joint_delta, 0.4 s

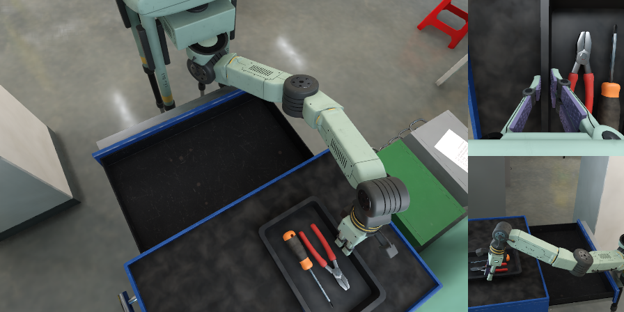R joints -27 107 77 46 92 97 -20, 936 30 992, 26 0 -97, -1 -100 0, 16. Torso joints 567. Camera 837 -306 1710, -33 26 -91, 51 86 6

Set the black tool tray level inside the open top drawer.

R517518490450489514519484
